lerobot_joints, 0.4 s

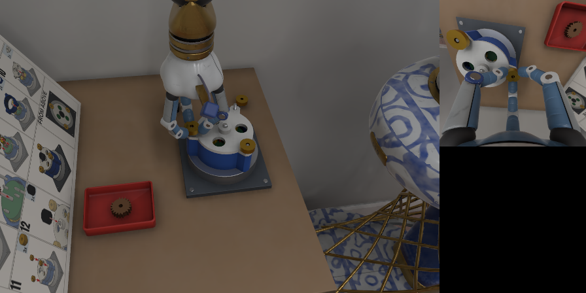R joints 4 37 -2 104 2 39 14, 520 -45 101, 0 0 -100, 93 -36 0, 19, tips 0 -18 146, 16 9 146, -14 9 146. Torso joints 573. Base. Camera 568 404 565, -14 -64 -75, -99 16 5
{"j1.pos": 3.7, "j2.pos": 36.7, "j3.pos": -2.3, "j4.pos": 104.4, "j5.pos": 1.8, "j6.pos": 38.9, "j7.pos": 14.4, "grip.pos": 14, "thumb_x.pos": 0.0, "thumb_y.pos": -17.8, "thumb_z.pos": 145.9, "index_x.pos": 15.8, "index_y.pos": 9.3, "index_z.pos": 146.0, "middle_x.pos": -14.4, "middle_y.pos": 8.6, "middle_z.pos": 145.9, "t1.pos": 572.6, "forward.pos": 0.0, "left.pos": 0.0, "turn_left.pos": 0.0}

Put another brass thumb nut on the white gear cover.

{"j1.pos": -6.5, "j2.pos": 37.8, "j3.pos": -15.5, "j4.pos": 104.4, "j5.pos": 15.0, "j6.pos": 39.8, "j7.pos": 57.6, "grip.pos": 3, "thumb_x.pos": 0.0, "thumb_y.pos": -9.0, "thumb_z.pos": 141.3, "index_x.pos": 2.7, "index_y.pos": 2.3, "index_z.pos": 139.6, "middle_x.pos": -1.3, "middle_y.pos": 1.9, "middle_z.pos": 139.0, "t1.pos": 572.6, "forward.pos": 0.2, "left.pos": 0.0, "turn_left.pos": 0.0}
